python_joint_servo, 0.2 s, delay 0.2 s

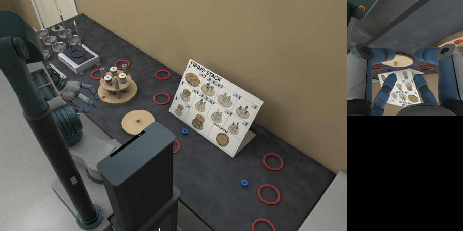R joints -16 25 45 106 50 46 47, 453 -185 864, -48 -46 -75, 17 -88 44, 56, tips 0 -37 157, 38 0 158, 0 38 158, -37 0 157. Torso joints 594. Base. Camera -548 265 1907, 47 -48 -74, -72 -70 0
arm.servo_j([-0.282, 0.430, 0.778, 1.841, 0.867, 0.808, 0.814])
arm.gripper.move(0.056)
arm.move_thumb(0.000, -0.037, 0.157)
arm.move_index(0.038, 0.000, 0.158)
arm.move_middle(0.000, 0.038, 0.158)
arm.move_ring(-0.037, 0.000, 0.157)
torso.move(0.594)
base.move(0.000, 0.000, 0.000)

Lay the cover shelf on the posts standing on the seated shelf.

arm.servo_j([-0.309, 0.389, 0.995, 1.697, 0.904, 0.877, 0.992])
arm.move_thumb(0.000, -0.038, 0.157)
arm.move_index(0.038, 0.000, 0.157)
arm.move_middle(0.000, 0.038, 0.157)
